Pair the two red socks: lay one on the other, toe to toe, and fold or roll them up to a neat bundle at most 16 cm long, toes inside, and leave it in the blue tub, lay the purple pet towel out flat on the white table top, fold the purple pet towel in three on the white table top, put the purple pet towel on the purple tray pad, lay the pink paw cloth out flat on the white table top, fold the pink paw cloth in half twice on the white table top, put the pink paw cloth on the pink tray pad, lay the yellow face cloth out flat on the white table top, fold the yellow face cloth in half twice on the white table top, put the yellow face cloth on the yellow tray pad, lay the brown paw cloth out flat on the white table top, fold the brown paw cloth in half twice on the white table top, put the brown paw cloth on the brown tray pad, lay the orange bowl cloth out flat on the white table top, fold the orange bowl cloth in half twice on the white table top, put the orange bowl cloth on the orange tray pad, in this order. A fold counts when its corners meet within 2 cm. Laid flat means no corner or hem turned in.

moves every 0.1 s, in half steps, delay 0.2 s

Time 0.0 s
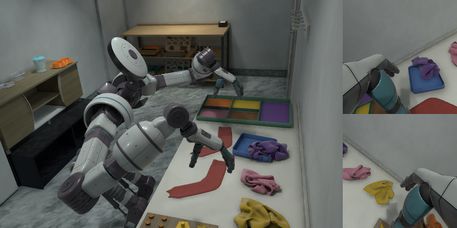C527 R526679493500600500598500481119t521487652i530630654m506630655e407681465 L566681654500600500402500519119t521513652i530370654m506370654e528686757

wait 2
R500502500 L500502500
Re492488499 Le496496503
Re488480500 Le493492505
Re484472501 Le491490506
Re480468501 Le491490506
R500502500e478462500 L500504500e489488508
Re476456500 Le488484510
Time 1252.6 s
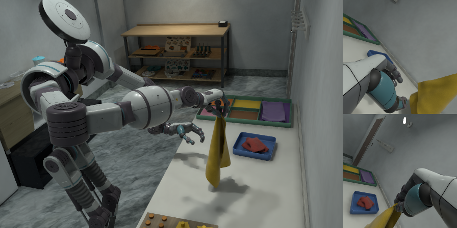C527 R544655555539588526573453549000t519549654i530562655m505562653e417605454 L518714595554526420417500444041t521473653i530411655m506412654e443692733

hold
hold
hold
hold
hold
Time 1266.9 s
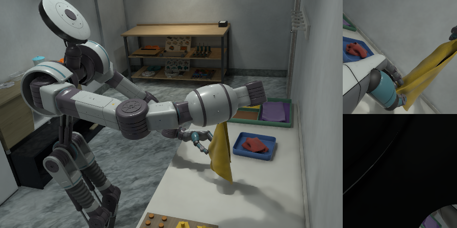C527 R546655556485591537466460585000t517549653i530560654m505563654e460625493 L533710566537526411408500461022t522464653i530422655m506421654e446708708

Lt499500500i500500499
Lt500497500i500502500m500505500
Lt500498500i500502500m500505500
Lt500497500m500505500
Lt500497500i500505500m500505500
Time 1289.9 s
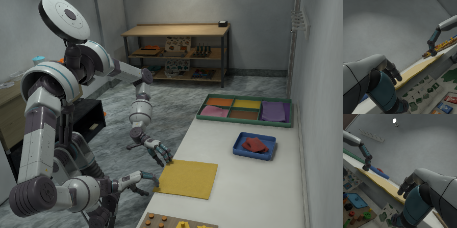C527 R457754553569571514570429513057t521520653i530596655m506596655e374670450 L473754607552571452449571548056t521481654i530404654m506404655e437680747

R504496497t500503500 L504496499t501496499m500501499
R509494494t501511499i500493499m500496499 L510494498t501489498i500506499m500504499
R517498493t500501500i500499500m500499500 L518498497t500498500i500502500m500501500
R523504494t501508499i500495499m500496499 L525504494t500495500i500503500m500502500
R525504494t500496500i500502500m499500500 L527504493t499504501i500499501m500500501e517498491
R523500492t500499500i500499500m500499500 L525500494t500501500m500501500
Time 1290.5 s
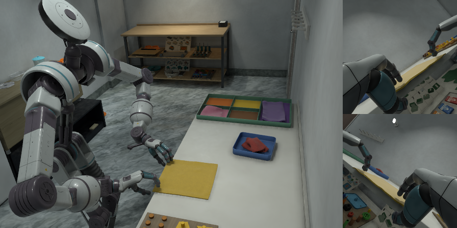C527 R460753552569571514569429513047t522525653i530592654m506593654e375669450 L476754606552571452449571548046t522474653i530408654m506407654e438680747

R515498493t500499500 L514498498t500501500m500499500
R506496497t500508500i500495500m500497500 L504496499t500494499i500504499m500502499
R498494498t500502500i500499500 L498494502t500499500i500502500m500501500
R496492499t500503500i500496500m500495500e504492497 L498494502t500497500i500504500m500505500
R498492498t500502500i500497500m500496500 L498492502t500497501i500503501m500507501
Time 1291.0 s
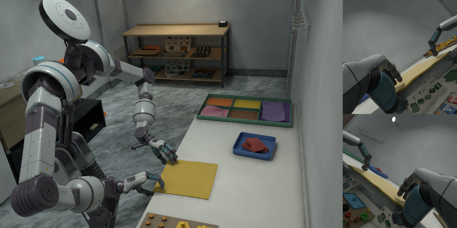C527 R464753550569571514570429513041t522529653i530589654m506591654e376669450 L480753605552571452449571548044t521473653i530409654m506408654e440679746

R498492498t500505500i500495500m500494500 L498492502t500495500i500506500m500505500
R496492499t500504500 L499490504t500497500i500505500m500505500
R496492499t499504500i500496500m500495500 L497490505t500495500i500507500m500506500
R496490499t499505500i500493500m500495500 L497490505t500493500m500509500
R496490499t500508500i500491500m500494500 L496492503t500490500i500506500m500505500
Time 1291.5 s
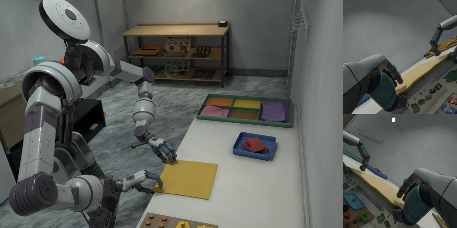C527 R463751550569571514570429513031t522533653i530584654m506584654e375667449 L480751606552571452448571548033t522469653i530416655m506415654e439678747

R499492496t500509500i500490500 L500492502t500491500i500506500m500505500
R501496496t500503500i500496500m500495500 Lt500497500i500506500m500505500
R503498495t500502500i500496500m500495500 L506496501t500497500i500506500
R506498497t500498500i500496500m500495500 L508498501t500496500i500506500m500505500
R508498497m500495500 Li500506500m500505500
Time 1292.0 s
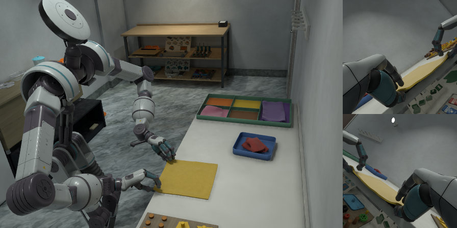C527 R462749549569571514570430513014t522541653i530574654m506576654e374665448 L479749607552571452448571548013t522458653i530425655m506425655e439677748

Rt499499500i500496500m500495500 L504500499t499496500i500507500m500505500
Ri500496500m500495500 Lt499501500i500507500m500505500
R504502497i500496500m500495500 Li500507500m500505500
Ri500495500m500495500 Li500507499m500505500
Ri500495500m500495500 Lm500505500
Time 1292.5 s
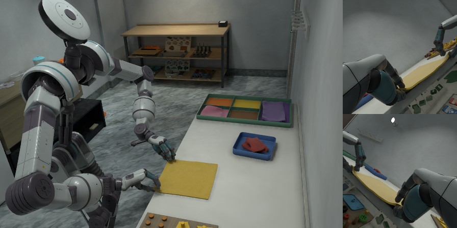C527 R463748549569571514570430513010t523538653i530568655m506568654e374665448 L480749607552571452448571548003t522457654i530434656m506432655e439677748

Ri500495500m500495500 Lt500496499m500503500
Rt499509498i500496498m500498499 Lt500490498i500506498m500501499
Ri500496498m500499499
Rt499510498
Lt500490497m500501499
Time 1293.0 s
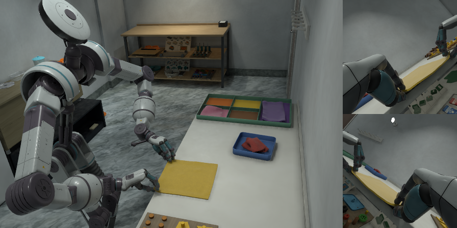C527 R463748549569571514570430513003t523539653i530561654m506562654e374665448 L480749607552571452448571548000t522458654i530438655m506437654e439677748

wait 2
R506498499m500499500 L502500500
R510490496500500502500 L506492499500500502500
R515482493501500504500 L512482500503500506500
R525472490502500510500 L524472498504500511500
R534466488505500515500 L530470495505500517500i499506498
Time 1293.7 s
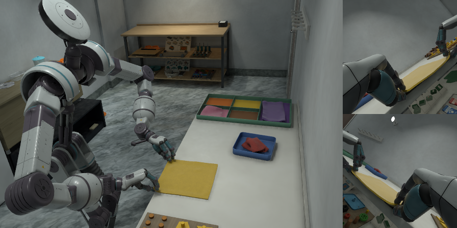C527 R463748549568572514571431513002t524539654i530561654m506561654e374665447 L481748607551571452447570548000t522458654i530438655m506437653e439676748

R536466488506500521500t500508498i499496499 L537468491506500521500t501489497m500501500e533460500
R538464487506500523500t500509498i499495499m500499500 L539464489506500523500t501488497i499507498
R539464489506500523500t500510497i499494498 L540464487508500525500t501487496i500508497
R537468490508500525500t501511497i500493497m500498499e514458489 L536468488508502525500t501486496m500502499
R537468490508500525500t501512497i500492497m500497499 L537468490506502525500t502485496i499509497
